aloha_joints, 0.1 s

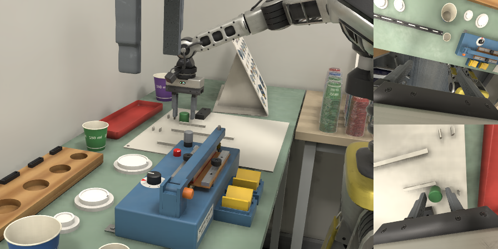R joints 78 47 -107 54 -82 65 -83, 524 -418 851, 0 -1 -100, 100 0 0, 47. L joints 160 85 -129 116 -71 115 -147, 302 393 1182, 0 0 -100, 0 -100 0, 110. Torso joints 476. Base. Camera 122 837 1261, 28 -90 -32, -95 -31 4
[2.797, 1.490, -2.260, 2.022, -1.243, 2.009, -2.567, 1.00, 1.366, 0.816, -1.866, 0.941, -1.424, 1.131, -1.454, 0.43, 0.476, 0.000, 0.000, 0.000]

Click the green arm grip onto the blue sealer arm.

[2.797, 1.490, -2.260, 2.022, -1.243, 2.009, -2.567, 1.00, 1.366, 0.816, -1.866, 0.941, -1.424, 1.131, -1.454, 0.19, 0.476, 0.000, 0.000, 0.000]
